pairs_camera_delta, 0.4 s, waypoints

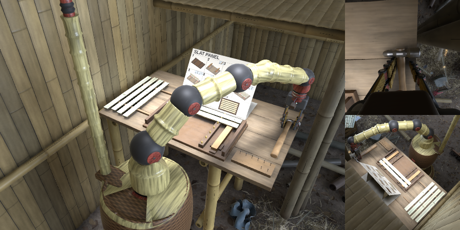R 605 49 1422, 1 80 60, 84 32 -44, 42. Base. Camera 1713, -2 -80 -61

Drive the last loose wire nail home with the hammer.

position x=+0 y=+0 z=+0 grip=-42 | base forward=+0 left=+0 turn_left=+0.0
